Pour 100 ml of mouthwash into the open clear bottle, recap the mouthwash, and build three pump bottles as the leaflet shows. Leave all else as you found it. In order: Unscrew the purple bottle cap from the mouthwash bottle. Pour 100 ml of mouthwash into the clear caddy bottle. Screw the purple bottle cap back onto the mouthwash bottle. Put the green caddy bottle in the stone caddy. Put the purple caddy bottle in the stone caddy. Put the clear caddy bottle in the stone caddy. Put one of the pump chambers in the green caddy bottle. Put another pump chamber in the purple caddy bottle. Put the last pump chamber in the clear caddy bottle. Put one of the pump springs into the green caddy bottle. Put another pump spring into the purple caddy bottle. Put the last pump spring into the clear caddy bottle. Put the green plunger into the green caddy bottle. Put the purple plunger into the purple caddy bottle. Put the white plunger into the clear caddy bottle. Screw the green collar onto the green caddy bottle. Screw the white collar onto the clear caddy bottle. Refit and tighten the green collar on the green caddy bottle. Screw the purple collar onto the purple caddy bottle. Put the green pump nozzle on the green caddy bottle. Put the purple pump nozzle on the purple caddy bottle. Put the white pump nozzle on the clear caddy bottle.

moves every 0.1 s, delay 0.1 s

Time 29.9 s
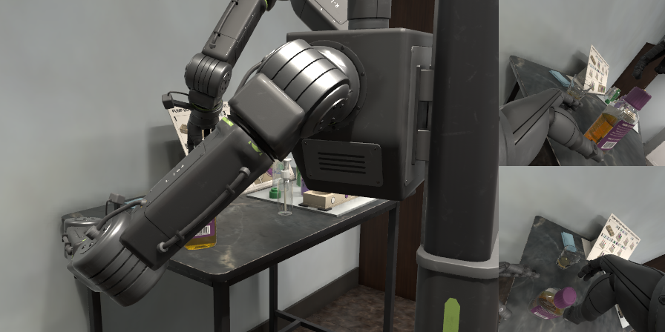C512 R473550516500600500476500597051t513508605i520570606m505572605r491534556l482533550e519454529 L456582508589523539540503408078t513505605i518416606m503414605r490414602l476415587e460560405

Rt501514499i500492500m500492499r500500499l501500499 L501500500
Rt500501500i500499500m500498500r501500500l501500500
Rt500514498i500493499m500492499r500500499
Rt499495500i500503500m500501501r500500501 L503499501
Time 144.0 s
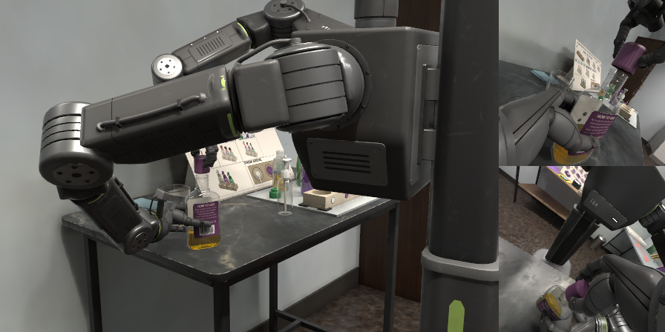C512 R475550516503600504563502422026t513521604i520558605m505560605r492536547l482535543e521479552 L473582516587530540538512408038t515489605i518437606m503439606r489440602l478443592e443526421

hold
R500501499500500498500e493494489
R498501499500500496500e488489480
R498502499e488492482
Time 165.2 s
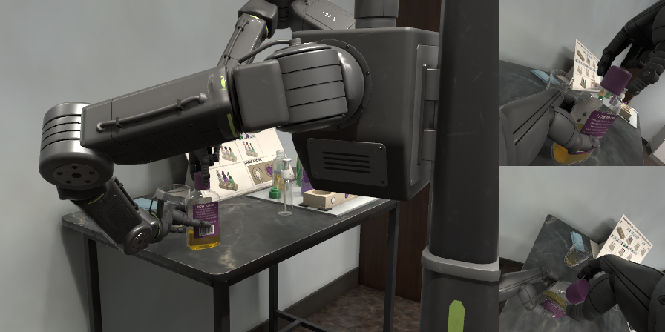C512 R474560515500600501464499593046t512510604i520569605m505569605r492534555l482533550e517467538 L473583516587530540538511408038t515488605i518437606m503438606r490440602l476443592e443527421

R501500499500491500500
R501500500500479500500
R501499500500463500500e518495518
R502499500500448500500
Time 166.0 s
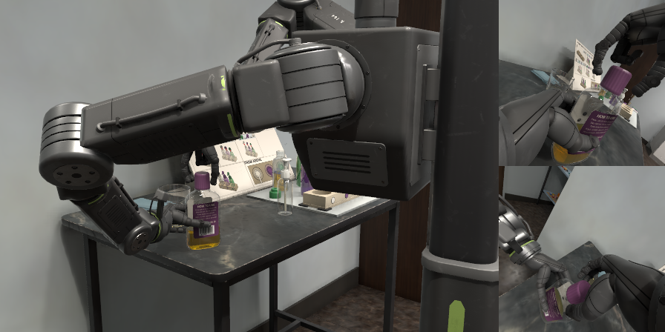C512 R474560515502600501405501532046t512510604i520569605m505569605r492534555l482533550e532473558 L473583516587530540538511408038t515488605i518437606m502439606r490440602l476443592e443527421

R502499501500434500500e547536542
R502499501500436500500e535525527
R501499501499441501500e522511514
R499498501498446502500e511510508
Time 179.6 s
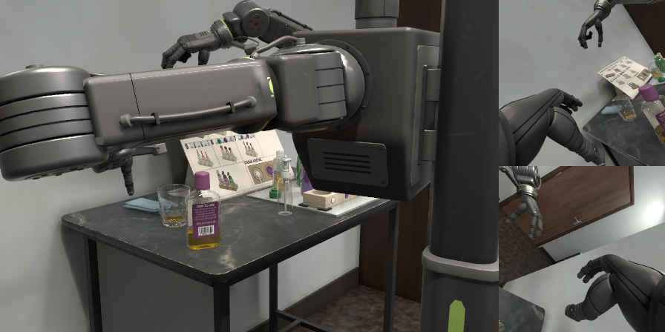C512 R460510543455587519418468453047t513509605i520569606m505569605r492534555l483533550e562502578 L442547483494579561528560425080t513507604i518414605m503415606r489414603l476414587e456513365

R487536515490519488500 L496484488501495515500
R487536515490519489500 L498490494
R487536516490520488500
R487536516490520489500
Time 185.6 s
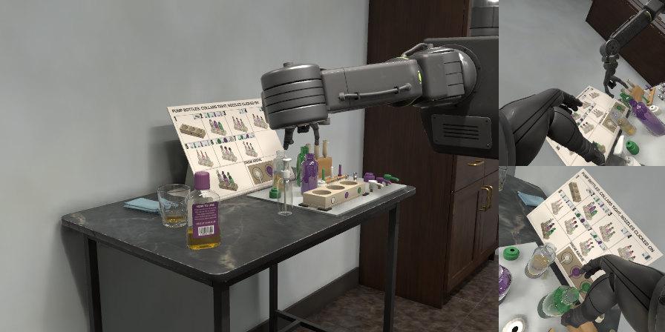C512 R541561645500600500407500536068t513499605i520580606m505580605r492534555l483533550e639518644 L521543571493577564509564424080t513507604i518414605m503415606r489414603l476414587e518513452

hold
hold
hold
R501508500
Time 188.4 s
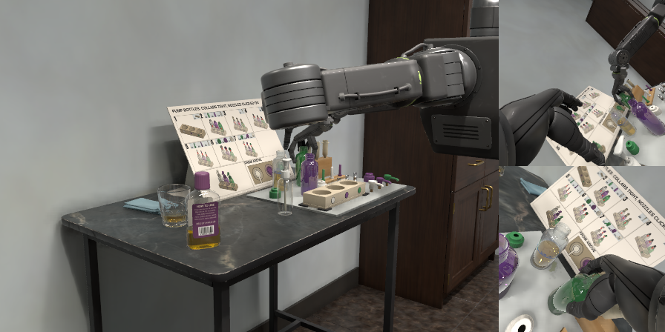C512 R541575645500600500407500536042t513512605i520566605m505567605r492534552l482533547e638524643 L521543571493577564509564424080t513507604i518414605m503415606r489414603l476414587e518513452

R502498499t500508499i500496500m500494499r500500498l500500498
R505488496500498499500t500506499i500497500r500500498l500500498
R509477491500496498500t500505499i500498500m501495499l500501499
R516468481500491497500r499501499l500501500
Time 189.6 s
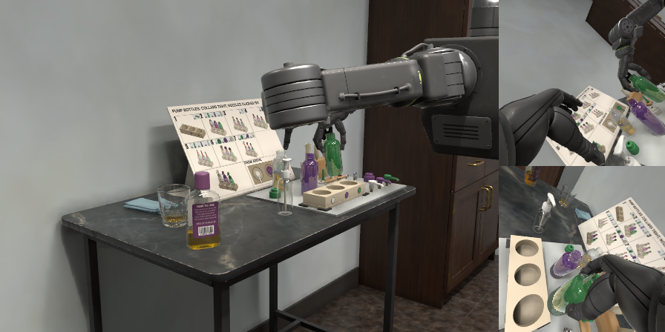C512 R562562621513599502401514495043t513511604i520566605m505567605r492536548l482534544e650516646 L521543571493577564509564424080t513507604i518414605m503415606r489414603l476414587e518513452

R520509477499488496500t500510499i500497500m500494499l500501499
R512508487
Rt500509499
R503502497499499499500r500499501l500500501
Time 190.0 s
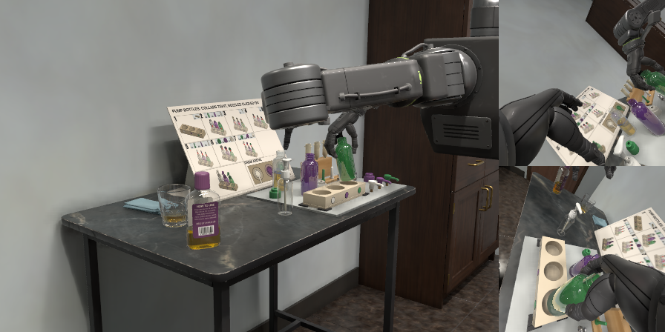C512 R567564615516599503403517485044t513510604i520567606m505567605r492536547l482535543e652516646 L521543571493577564509564424080t513507604i518414605m503415606r489414603l476414587e518513452

hold
hold
hold
R501500499
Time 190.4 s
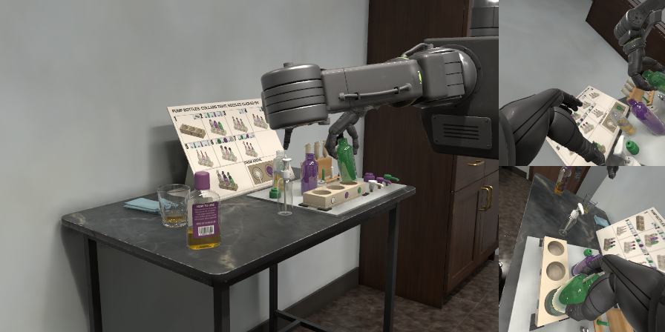C512 R567565615517598502403517484044t513510604i520566606m505567605r492535548l482535544e652517646 L521543571493577564509564424080t513507604i518414605m503415606r489414603l476414587e518513452

R502501498500500501500
R503504498
R503506499
R502506500
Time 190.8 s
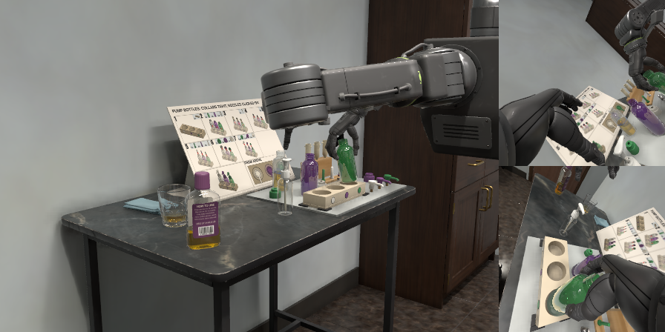C512 R568566614517599502403517484044t513510604i520566606m505567605r492535548l482535544e653517646 L521543571493577564509564424080t513507604i518414605m503415606r489414603l476414587e518513452

R501504500
R499503500
R498501499
R497501499
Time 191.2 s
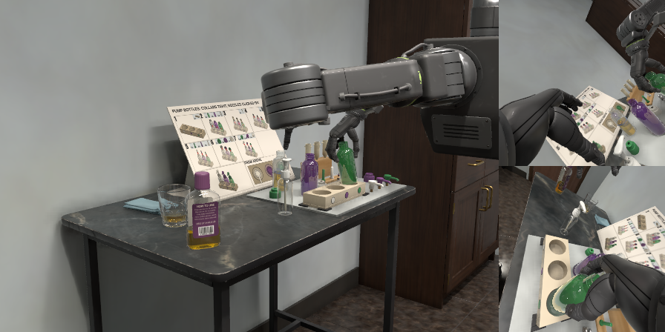C512 R567567614516599502403517484044t513510604i520566606m505567605r492535548l482535544e652518646 L521543571493577564509564424080t513507604i518414605m503415606r489414603l476414587e518513452

R498501499
R499502499
R501504499500500501500
R503505500500500502500
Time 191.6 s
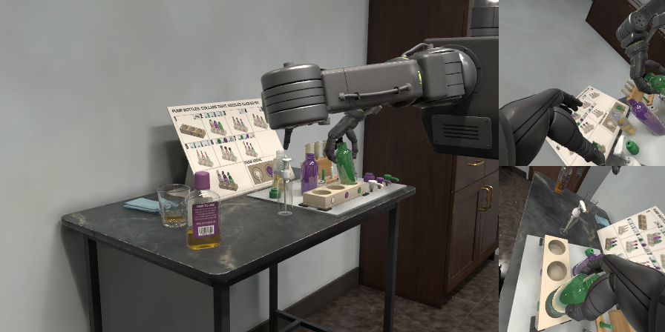C512 R567568614516599502403516484044t513510604i520566606m505567605r492535548l482535544e652518646 L521543571493577564509564424080t513507604i518414605m503415606r489414603l476414587e518513452

R506506500500500504500
R508507501499500507500
R510507501499500509500
R510508501498500511500
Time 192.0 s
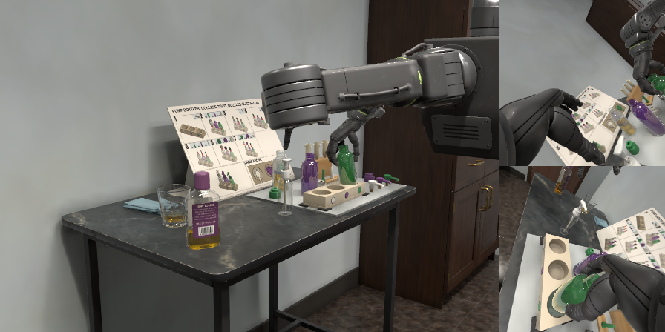C512 R568570614510599502402510484044t513510604i520566606m505567605r492535548l482535544e656520646 L521543571493577564509564424080t513507604i518414605m503415606r489414603l476414587e518513452

R510508501498500511500
R508508500499500509500
R505507500499500506500
R503505500
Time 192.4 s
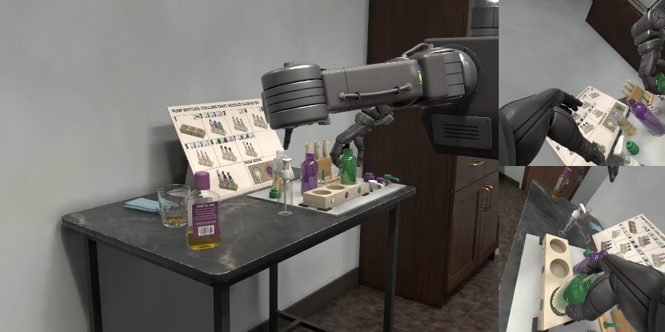C512 R571573615500600500401500484044t513510604i520566606m505567605r492535548l482535544e663522645 L521543571493577564509564424080t513507604i518414605m503415606r489414603l476414587e518513452

R502503500
hold
hold
hold
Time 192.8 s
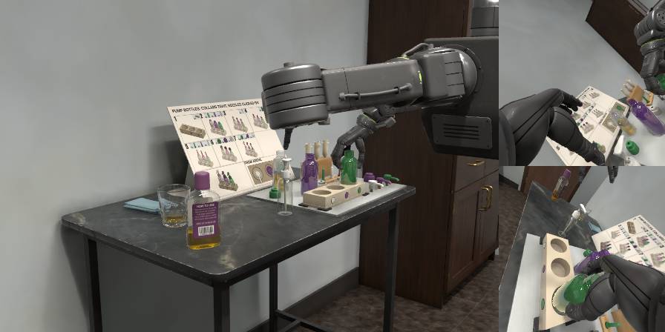C512 R571574615499600499401499484044t513510604i520566606m505567605r492535548l482535544e664522644 L521543571493577564509564424080t513507604i518414605m503415606r489414603l476414587e518513452

R496497499501500495500
R493494499502500490500
R490491498502500486500
R490489498502500486500
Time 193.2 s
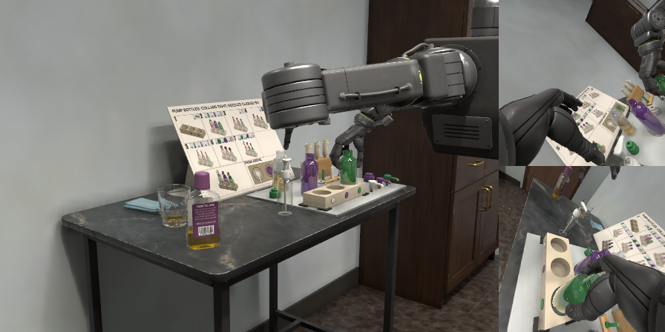C512 R569573615507600501401507484044t513510604i520566606m505567605r492535548l482535544e659521645 L521543571493577564509564424080t513507604i518414605m503415606r489414603l476414587e518513452

R493491497502500490500
hold
hold
R501499500
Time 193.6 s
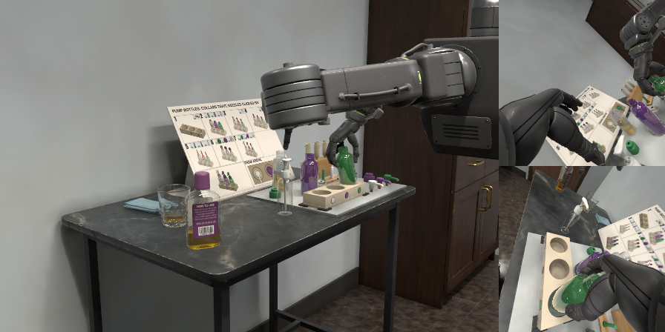C512 R568570614516599503402516485044t513510604i520566606m505567605r492535548l482535544e653520646 L521543571493577564509564424080t513507604i518414605m503415606r489414603l476414587e518513452

hold
hold
hold
R502494499501500503500
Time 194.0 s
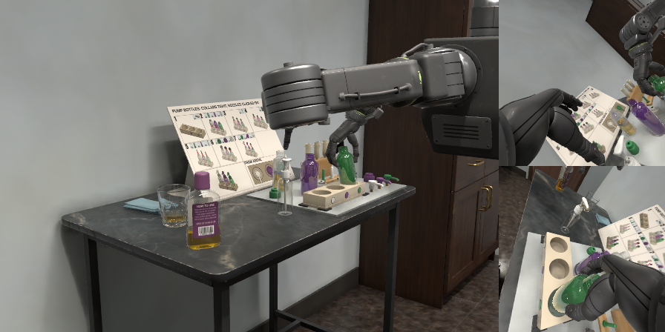C512 R568570614516599503403516485044t513510604i520566606m505567605r492535548l482535544e653520646 L521543571493577564509564424080t513507604i518414605m503415606r489414603l476414587e518513452

R503490499502500506500
R503490499
hold
R502497499501500501500
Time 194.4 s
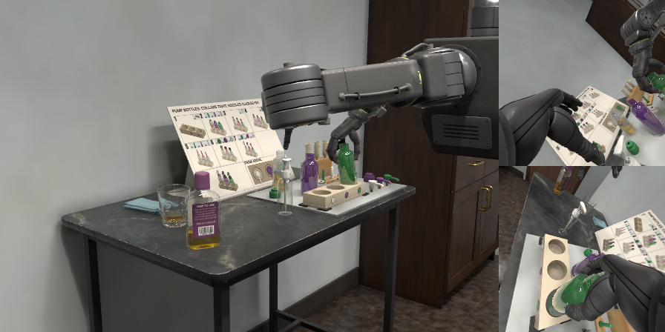C512 R568568614511599504402511485044t513510604i520566606m505567605r492535548l482535544e655519646 L521543571493577564509564424080t513507604i518414605m503415606r489414603l476414587e518513452

hold
R501499500
hold
hold
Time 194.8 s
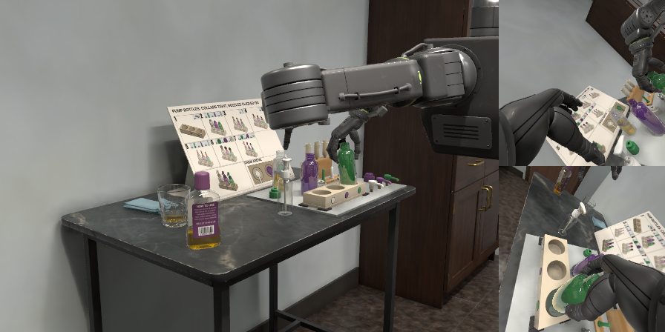C512 R568568614511599505402511485044t513510604i520566606m505567605r492535548l482535544e655519646 L521543571493577564509564424080t513507604i518414605m503415606r489414603l476414587e518513452

R500494500
R499489499501499499500e495493501
R499489499e495493501
Re497495501
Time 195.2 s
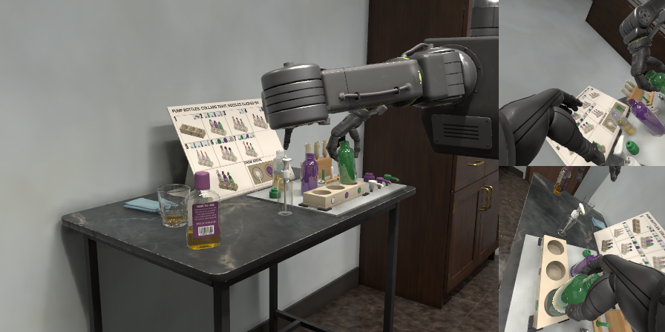C512 R568565614511599506402512484044t513510604i520566606m505567605r492535548l482535544e654518646 L521543571493577564509564424080t513507604i518414605m503415606r489414603l476414587e518513452

Rt499509499
hold
hold
R501502500498501498500
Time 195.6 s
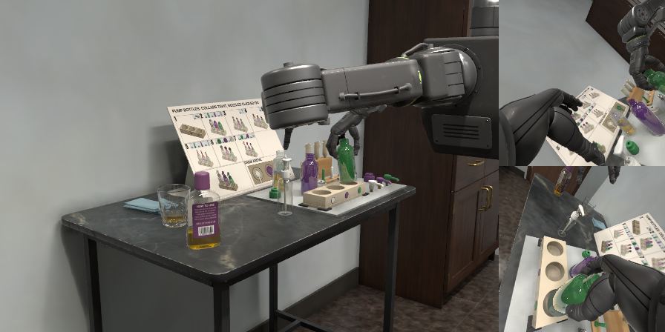C512 R568565614512599506402512484044t512510604i520566606m505567605r492535548l482535544e654517646 L521543571493577564509564424080t513507604i518414605m503415606r489414603l476414587e518513452

R501505500497501496500
R501506500497501496500
R501505500
R499503500499500499500
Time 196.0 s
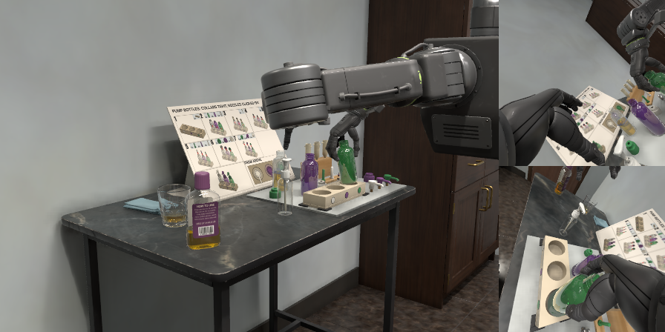C512 R568567614515599503402516485044t512510604i520566606m505567605r492535548l482535544e653518646 L521543571493577564509564424080t513507604i518414605m503415606r489414603l476414587e518513452

R498501499m501495499r500500501l501499501
R497501499t501508500
R498501499
R499502500t501509500
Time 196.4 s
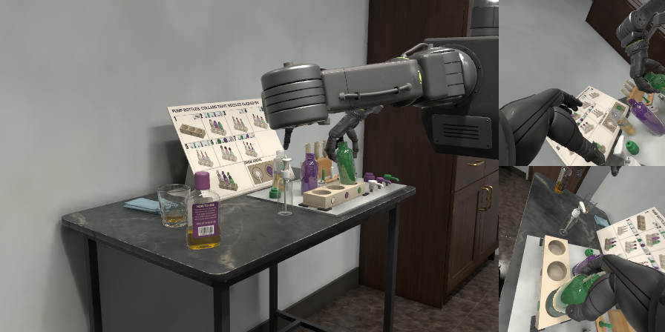C512 R567567614516599502403516484044t512510605i520566606m506567605r492535549l482534545e652518646 L521543571493577564509564424080t513507604i518414605m503415606r489414603l476414587e518513452

R501504500t501510499
R503505500500500502500t501513499i499496500m499493499r499500499l500501499
R505506500500500504500t501514498i499496499r499500498
R508507501499500507500t501513498r500501498
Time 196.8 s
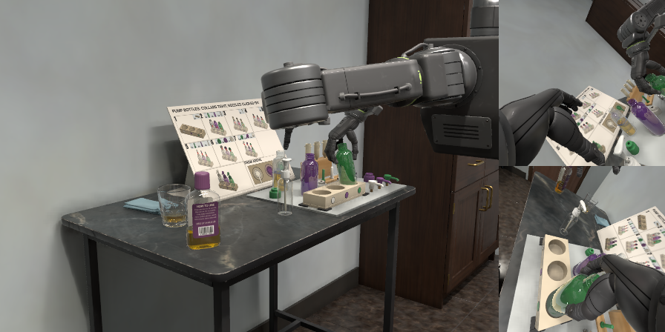C512 R567569614515599502402515484044t513510605i520566606m505567606r491535549l482535544e653519646 L521543571493577564509564424080t513507604i518414605m503415606r489414603l476414587e518513452

R510507501499500509500t500511499l500500499
R511508501498500511500t500509500i499497500m500494499
R510508501498500511500t500508500r500500501
R508508500499500509500i500498500m500495499r500499501l500500501
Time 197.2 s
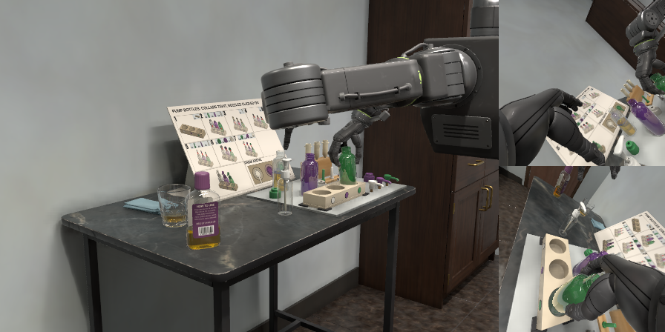C512 R570571615504600500401504484044t513510605i519566605m505567606r492536548l482535543e661521645 L521543571493577564509564424080t513507604i518414605m503415606r489414603l476414587e518513452

R505507500499500506500t500510499i500497500m500494499
R503506499t500515498i500494499m500492498
Rt500517497i499493499m500491498r500500499
R501501500l500500499
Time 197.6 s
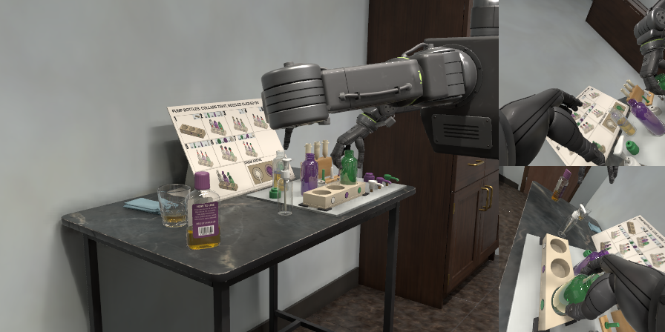C512 R571574615499600500401499484043t513511605i520566605m505567605r492535548l482535544e664522644 L521543571493577564509564424080t513507604i518414605m503415606r489414603l476414587e518513452

Rt500512498i499496499m500493498r500501499
Rt500509499i500497500m500494499
Rt500507500i500498500m500495499l501500500
Rr500499501l501500501
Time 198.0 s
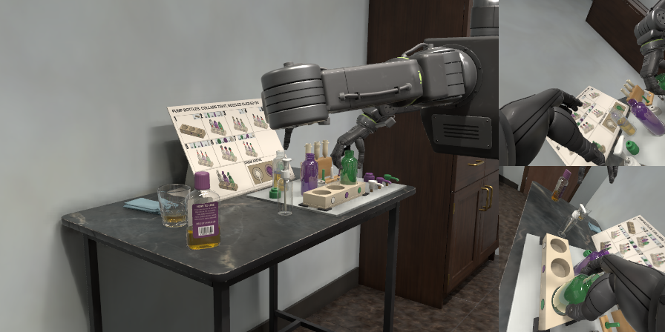C512 R571574615499600499401499484044t513510605i520566605m505567605r492536548l482535543e664522644 L521543571493577564509564424080t513507604i518414605m503415606r489414603l476414587e518513452

Rt500506500i500499500m500496500
Rt500502500m500499500r500500501l499500500
Rt500500499i500501500m500501500r500501499
Rt500499500i500501500m500501500
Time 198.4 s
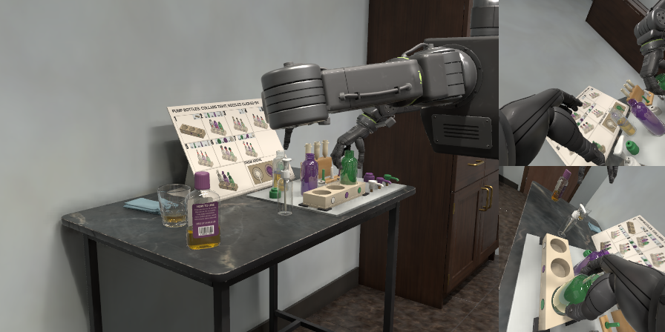C512 R571574615499600499401499484046t513509605i520567605m505568606r492536548l481535544e664522644 L521543571493577564509564424080t513507604i518414605m503415606r489414603l476414587e518513452

Rt500498500i500502500m500502500
Rt500498500i500503500m500502500
Rt500495500i500506500m500506500r500499501l501500501
Rt500491500i500511500m500511500r500499504
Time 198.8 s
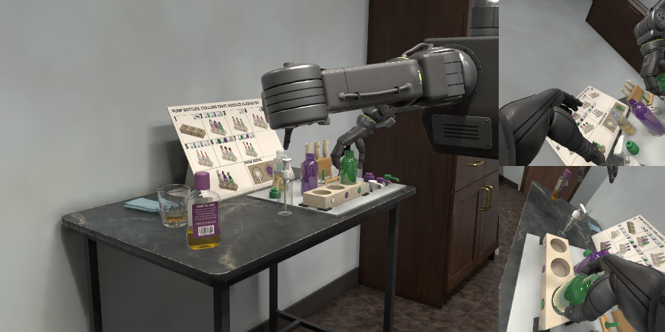C512 R571574615499600499401499484052t513506605i520570605m505571606r492536548l481535544e664522644 L521543571493577564509564424080t513507604i518414605m503415606r489414603l476414587e518513452

Rl501498503
Rl500499502
Rr500498503l501498503
Rr500499504
